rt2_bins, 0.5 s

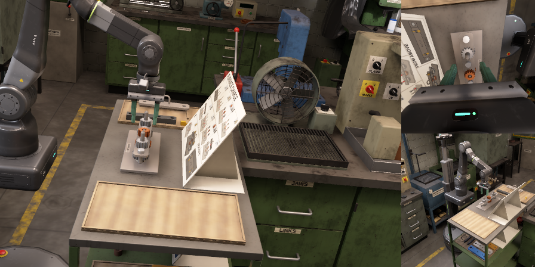R 484 -69 158, 0 0 -100, -100 0 0, 56. Base. Camera 540 -1416 737, 9 91 -41, 99 -3 13

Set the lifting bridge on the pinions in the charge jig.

0 131 143 128 128 128 141 126 128 128 128
